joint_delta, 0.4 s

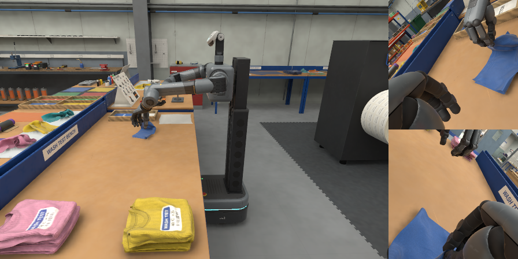R joints 73 25 -77 85 70 -41 9, 577 170 86, 3 8 -100, 37 92 9, 0, tips 17 45 121, 24 57 125, 6 55 124, -13 50 121. L joints 17 94 -22 97 122 -51 -46, 546 436 144, 6 -6 -100, -71 70 -9, 36, tips 17 -21 123, 26 -73 125, 6 -73 124, -15 -73 121. Torso joints 650. Base. Camera 299 1761 606, -4 -94 -35, -100 4 1

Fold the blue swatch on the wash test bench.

R516455500442519491480500t504525487i498480491m500491496r500500500 L500500500500500500500501t500500500i500500500m500500500r500500500 B500500500
